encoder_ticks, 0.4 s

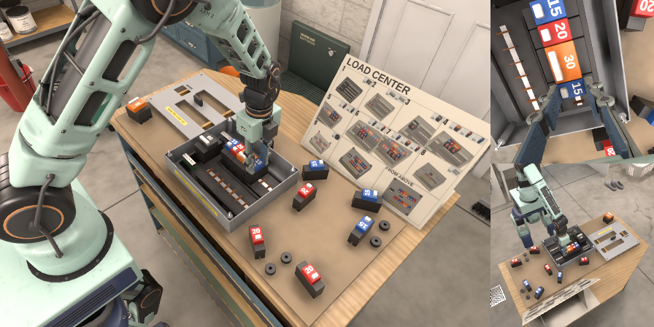R joints 14 38 19 109 -19 36 -74, 496 5 89, -1 0 -100, 100 0 -1, 37. Torso joints 426. Base. Camera 80 -432 774, 43 50 -75, 75 -66 -1
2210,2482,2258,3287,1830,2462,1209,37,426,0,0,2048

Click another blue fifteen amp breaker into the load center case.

2205,2496,2253,3286,1824,2448,1213,25,425,0,0,2048
